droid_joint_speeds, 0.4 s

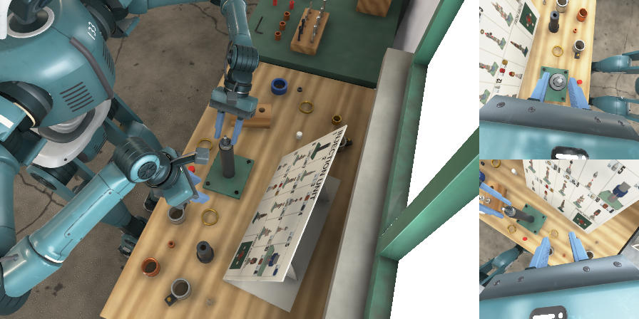R joints 87 52 -72 117 -93 81 19, 455 -144 304, 29 30 -91, 72 -70 0, 38. L joints 75 45 -79 108 -80 64 -35, 428 62 207, -3 -57 -82, -100 5 0, 37. Torso joints 405. Base. Camera 682 -443 1032, -20 47 -86, 93 36 -2

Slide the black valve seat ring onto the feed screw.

[-0.26, 0.27, -0.05, 0.17, 0.01, -0.17, -0.49, 0.66, 0.11, 0.29, 0.10, 0.11, 0.08, 0.14, 0.12, 0.66, 0.000, 0.000, 0.000, 0.000]
